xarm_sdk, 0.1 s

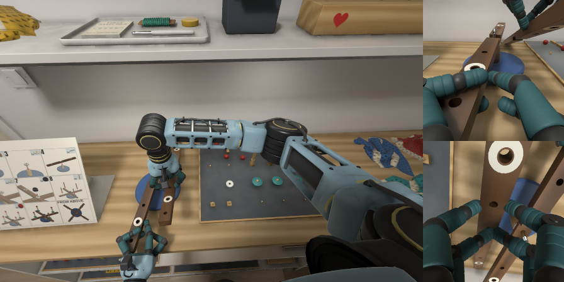R 457 -31 127, 1 0 -100, 13 99 0, 23, tips 18 -20 131, 19 19 130, -19 5 125, -19 -5 126. L 375 71 72, 94 -34 -4, -35 -94 1, 0, tips 1 -1 132, 19 -13 105, -19 -13 106, -19 13 105. Base. Head -24 46. Camera 126 -33 626, 64 -28 -72, -41 -91 0
right.set_servo_cartesian([456.8, -30.8, 127.0, 179.9, 0.7, 172.6])
right.set_gripper_position(172)
right.move_thumb(18.4, -19.9, 130.5)
right.move_index(18.6, 18.9, 129.6)
right.move_middle(-18.6, 4.6, 125.1)
right.move_ring(-18.6, -5.1, 125.6)
left.set_servo_cartesian([375.2, 70.7, 71.7, 173.0, -87.5, -13.2])
left.set_gripper_position(0)
left.move_thumb(1.2, -0.6, 132.2)
left.move_index(18.6, -12.7, 105.2)
left.move_middle(-18.6, -12.9, 106.1)
left.move_ring(-18.6, 12.7, 105.4)
base.move(0.0, 0.0, 0.0)
head.move(-24.0, 45.8)

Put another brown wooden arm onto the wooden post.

right.set_servo_cartesian([454.0, -36.8, 125.0, 180.0, 0.8, 172.0])
right.set_gripper_position(62)
right.move_thumb(18.1, 9.0, 116.6)
right.move_index(19.6, -22.1, 102.6)
right.move_middle(-18.6, -17.6, 109.1)
right.move_ring(-18.6, 19.5, 107.1)
left.set_servo_cartesian([375.4, 70.8, 71.6, 175.0, -87.3, -15.0])
left.set_gripper_position(1)
left.move_thumb(1.2, -3.3, 131.2)
left.move_index(18.6, -12.2, 105.1)
left.move_middle(-18.6, -13.1, 105.6)
left.move_ring(-18.6, 13.1, 105.6)
